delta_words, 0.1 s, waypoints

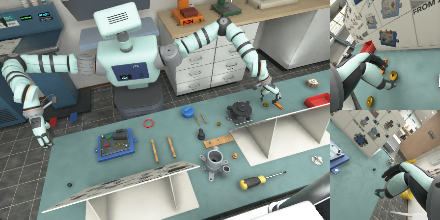R -518 584 400, -1 100 0, 25 0 -97, 35, tips 12 16 105, 18 63 105, 3 63 106. L 485 699 662, 0 100 0, -94 0 35, 44, tips 13 -11 105, 18 -67 106, 4 -67 105. Base. Camera 738, -6 74 67, 100 8 0

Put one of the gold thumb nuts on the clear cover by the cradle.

R right 0 tipaway 0 close 1t500500500i500500500m500500500 L down 4 near 1 open 1t499499500i500500500m500501500 B500500500
